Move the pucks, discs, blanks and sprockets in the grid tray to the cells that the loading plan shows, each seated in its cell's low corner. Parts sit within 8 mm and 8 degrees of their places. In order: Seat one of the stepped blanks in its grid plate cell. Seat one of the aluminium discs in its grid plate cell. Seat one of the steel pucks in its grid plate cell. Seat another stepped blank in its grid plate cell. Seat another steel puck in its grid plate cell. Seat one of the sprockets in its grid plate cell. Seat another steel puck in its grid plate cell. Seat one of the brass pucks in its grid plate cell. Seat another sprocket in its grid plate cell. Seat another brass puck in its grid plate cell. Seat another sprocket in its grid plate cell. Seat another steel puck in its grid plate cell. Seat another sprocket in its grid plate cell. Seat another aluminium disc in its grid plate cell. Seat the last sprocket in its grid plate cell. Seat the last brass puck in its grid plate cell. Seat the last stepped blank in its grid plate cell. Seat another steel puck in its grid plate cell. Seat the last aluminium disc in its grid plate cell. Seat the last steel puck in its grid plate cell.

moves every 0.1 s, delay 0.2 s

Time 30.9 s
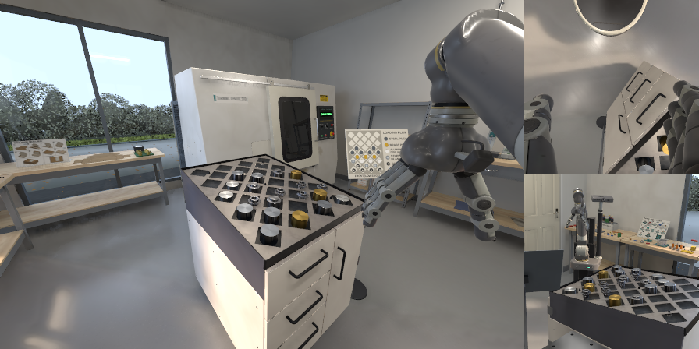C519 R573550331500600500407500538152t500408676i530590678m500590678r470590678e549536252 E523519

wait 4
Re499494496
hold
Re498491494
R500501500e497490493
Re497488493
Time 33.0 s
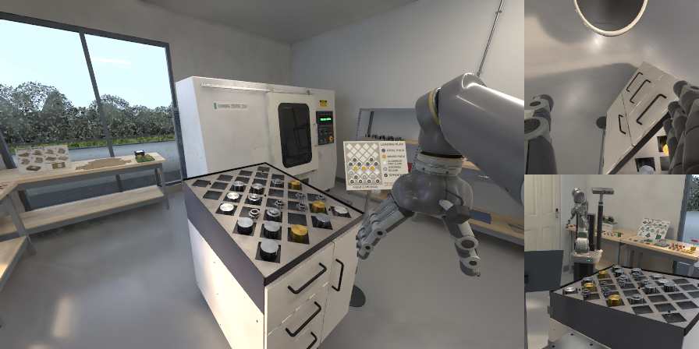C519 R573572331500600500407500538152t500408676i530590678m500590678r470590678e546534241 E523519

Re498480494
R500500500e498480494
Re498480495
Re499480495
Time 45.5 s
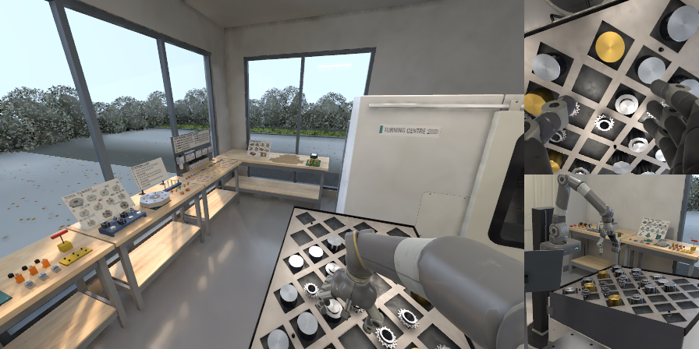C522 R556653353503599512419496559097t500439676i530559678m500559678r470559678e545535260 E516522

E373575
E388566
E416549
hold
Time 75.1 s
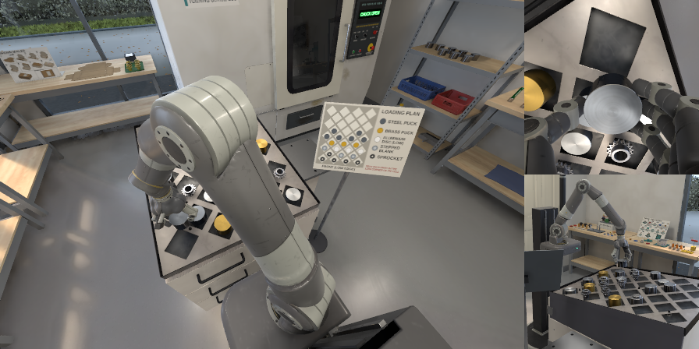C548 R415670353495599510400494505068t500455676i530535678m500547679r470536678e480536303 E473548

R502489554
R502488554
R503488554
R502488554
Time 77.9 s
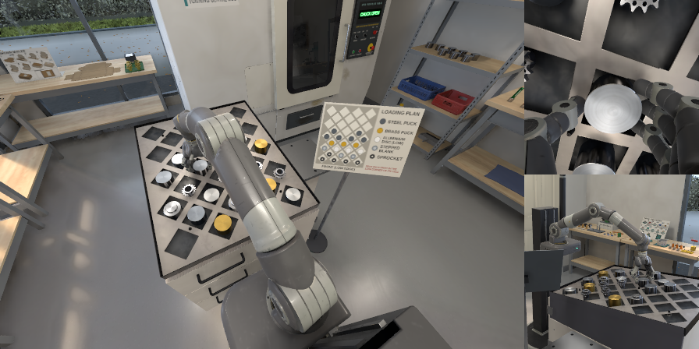C548 R417678427494599511400493505073t500453676i530537678m500549679r470539678e472572344 E473548

R527485486t500490500m500510499r500518500
R538493482m500505499r500512500
R545499478m500498499
R548503477i500501500
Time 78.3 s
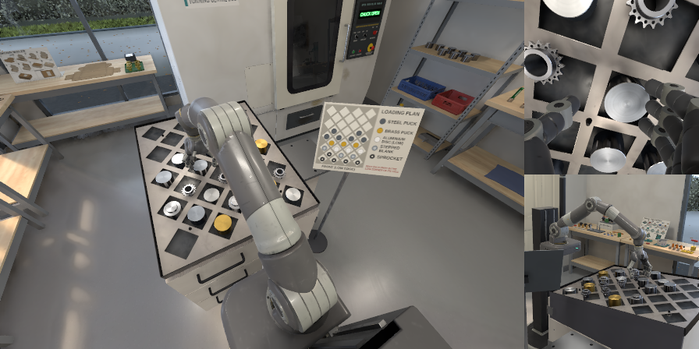C548 R425670422494599511400494505092t500443676i530554678m500559679r470554678e477562339 E473548

R547505478
R537508483
R525511489
R511508495
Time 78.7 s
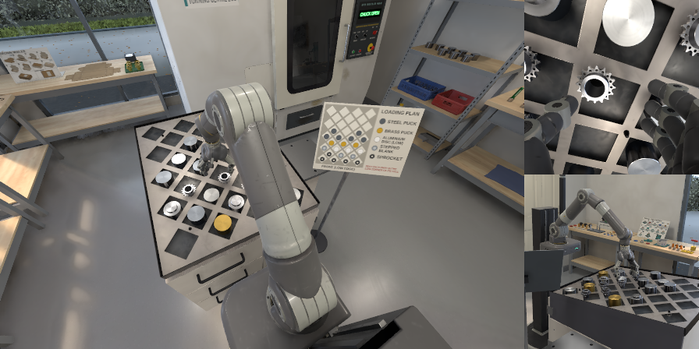C548 R447672412494599512400493505091t500442676i530556678m500556678r470556678e490548332 E473548

hold
R500500500
hold
R500502500t500504500i500496500m500496500r500496500
R499514502t500512500i500488500m500488500r500488500
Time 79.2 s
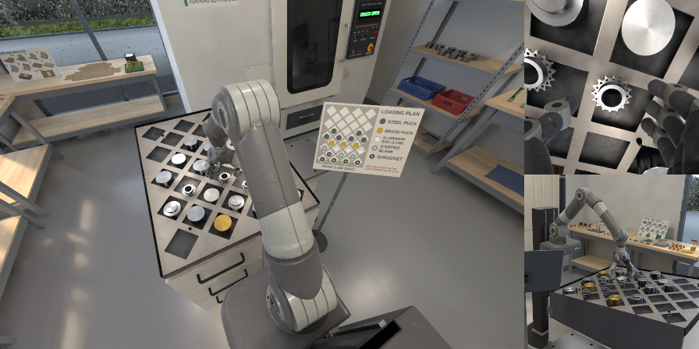C548 R450674411494599511400494505091t500442676i530556678m500556678r470556678e491548332 E473548

R498526503i500488500m500488500
R498524503t500511500i500488500m500488500r500488500
R498514502t500512500i500488500m500488500r500488500
R499505500t500512500i500488500m500488500r500488500
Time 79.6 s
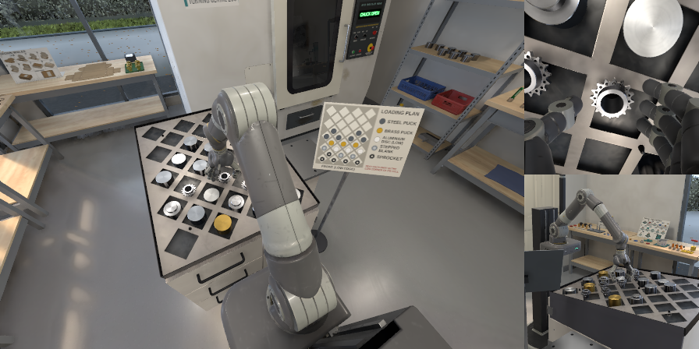C548 R450682411495599510400494506071t500451676i530545678m500545678r470545678e489552336 E473548

Rt500504499i500499499m500498499r500498499
R500501500t500515496i500497498m500492498r500497498
Rt500525493i500492497m500485497r500492497
Rt500528492i500489498m500482497r500490498
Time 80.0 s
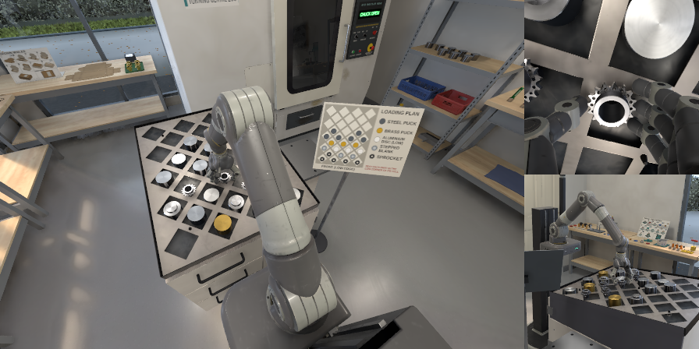C548 R449684412495599511400494506064t500456676i530535678m500543679r470535678e488553337 E473548

R500499500t500528492i500488498m500475496r500488498
R500497500
R500492500
R500485500m500475495
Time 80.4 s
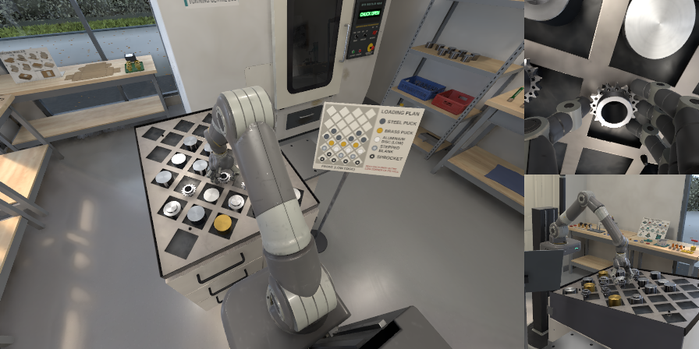C548 R449684412494599511400494505061t500460675i530532677m500544678r470532677e489552336 E473548

R500475500
R499468498
R496470486
R492479471
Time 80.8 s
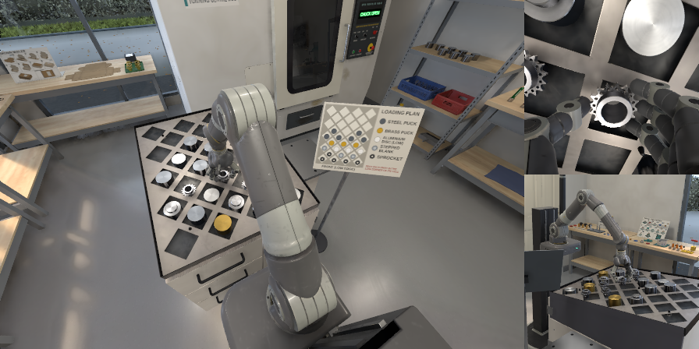C548 R449676412494599511400494505061t500460675i530532677m500544678r470532677e491548332 E473548

R488489459
R485497452
R484502449e493487472
R484503449
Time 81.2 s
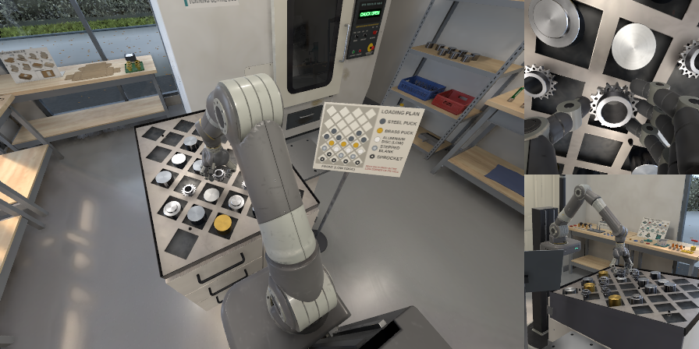C548 R446668401494599511400494505061t500460675i530532677m500544678r470532677e491542324 E473548

R483504449
R484504450
R484504450
R483503449
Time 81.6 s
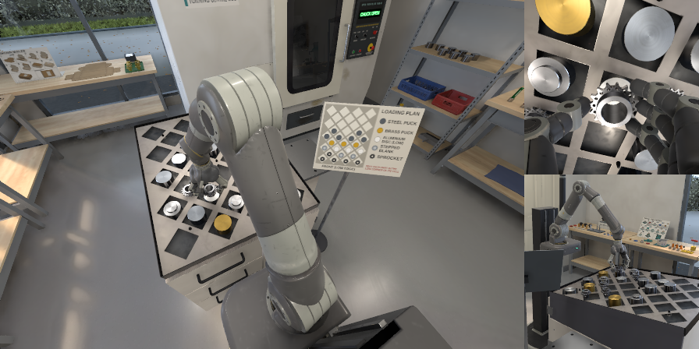C548 R438670375494599511400494506061t500460675i530532677m500544678r470532677e489535309 E473548

R483504449
R484504450
R484504450
R484503449
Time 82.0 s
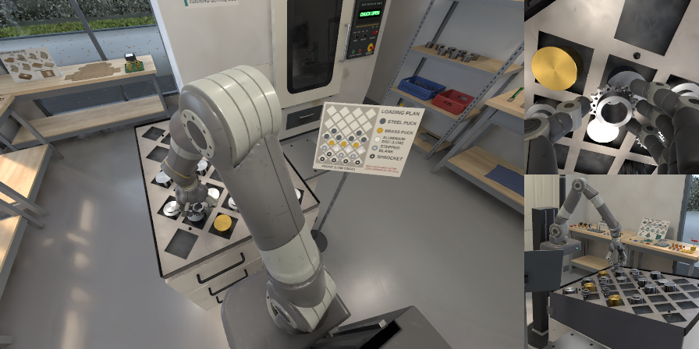C548 R431672356494599511400494506061t500460675i530532677m500544678r470532677e487533302 E473548

R484503449
R484505452
R487510462
R491515475
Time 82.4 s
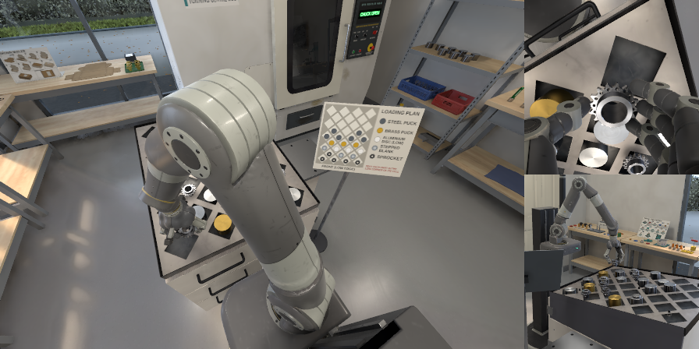C548 R423674330495599511400494506061t500460675i530532677m500544678r470532677e484531292 E473548

R495521489
R498525499
R499523503
R499519502
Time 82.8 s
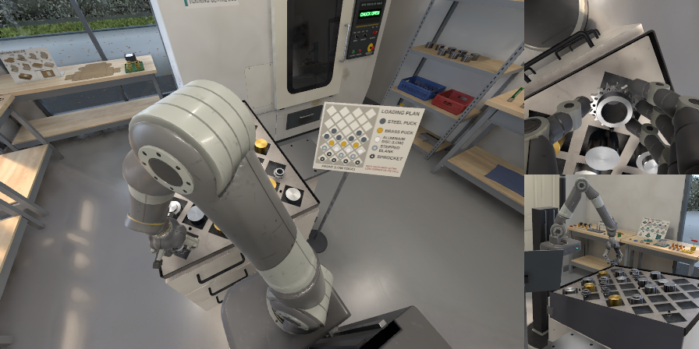C548 R420682321495599511400494506061t500460675i530532677m500544678r470532677e476535292 E473548

R501514499
R503510496
R503506496
R502504497
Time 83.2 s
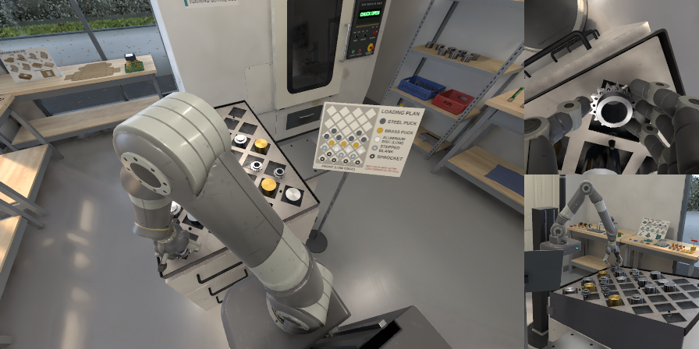C548 R420690321495599511400494506061t500460675i530532677m500544678r470532677e471538294 E473548

R501502498
hold
hold
Rt500521495i500492498m500480496r500491498
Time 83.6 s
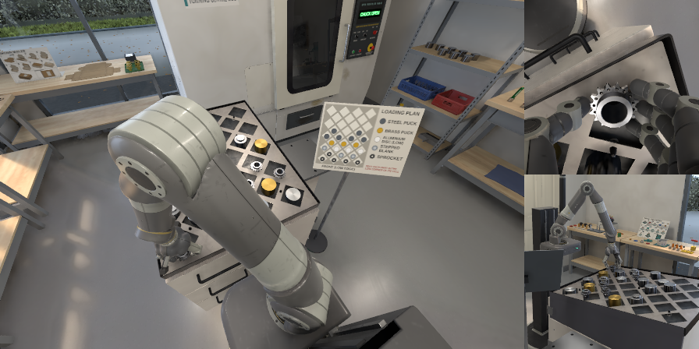C548 R420692320494599511400494505061t500460675i530532677m500544678r470532677e471538294 E473548

Rt500507499i500497499m500493499r500497499
Rt500499500i500501500m500501500r500501500
R502497499t500498500i500502500m500502500r500502500
R502484498t500497500i500503500m500503500r500503500
R502472499t500496500i500504500m500503500r500504500
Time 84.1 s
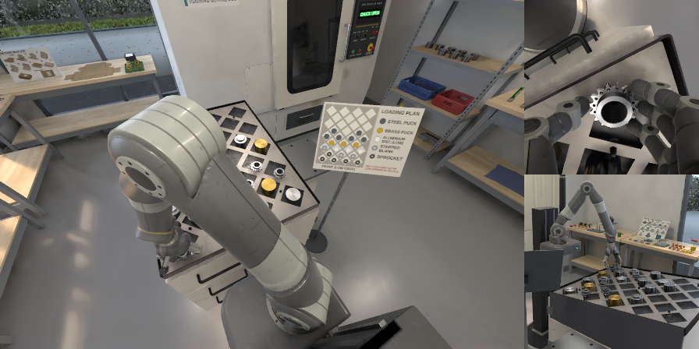C548 R420692320494599511400494505065t500458675i530533677m500546678r470534677e471538294 E473548

R503471508500501500500t500488501i500517501m500511500r500517501
R504478521500503500500t500483501i500522501m500516500r500522501
R504486534499504500500m500511499
R505491541499505500500i500510500m500503500
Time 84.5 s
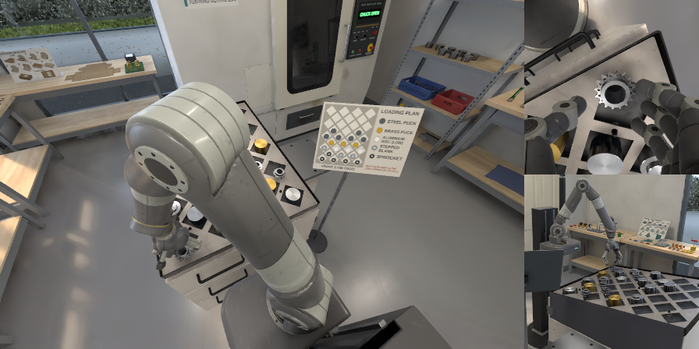C548 R421680324494599511400493507085t500448676i530548678m500557679r470549678e480533293 E473548

R505494545500506500500m500498500
R505495545500506500500r500502500
R505496544500506501500
R505496543500505501500
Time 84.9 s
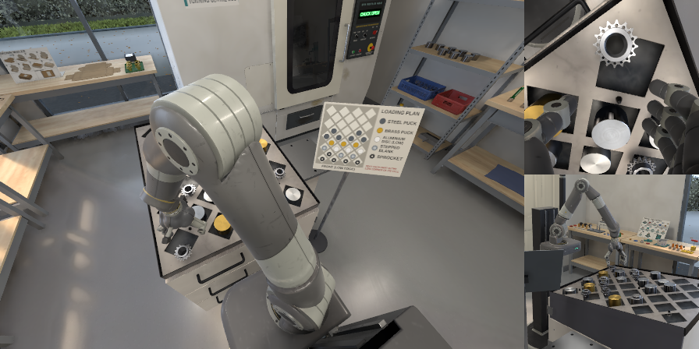C548 R423677340495599511401493515096t500440676i530558678m500560678r470557678e482534298 E473548

R504501534500504500500
R502506524500503500500
R501506512
hold
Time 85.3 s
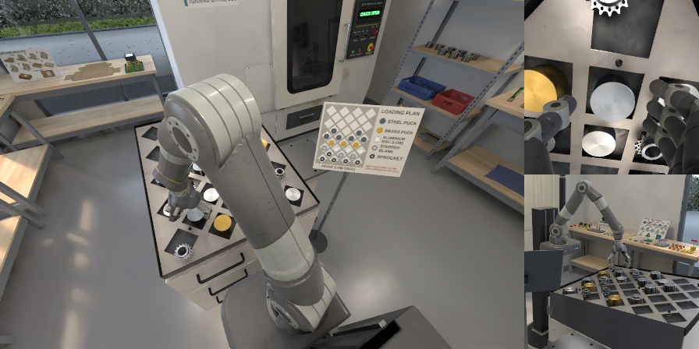C548 R425677357495599510403493522096t500440676i530558678m500559678r470558678e481536306 E473548

R501499500
hold
R500502501t500504500i500496500m500496500r500496500
R499513502t500512500i500488500m500489500r500489500
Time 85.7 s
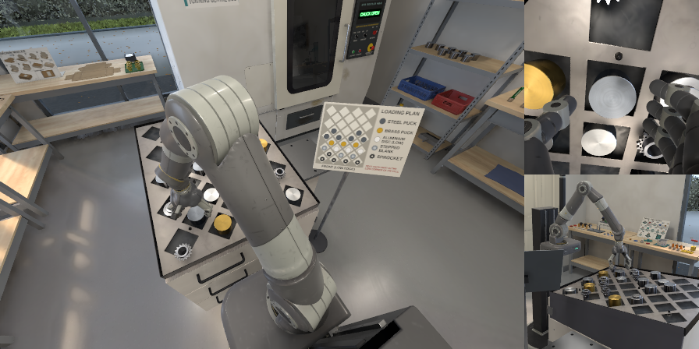C548 R425678359495599510403493522096t500440676i530558678m500559678r470558678e481538308 E473548

R498523502i500488500m500489500r500488500
R498521502i500488500m500488500r500488500
R499512501t500510500i500488500m500488500r500488500
R500505500t500511500i500488500m500488500r500488500
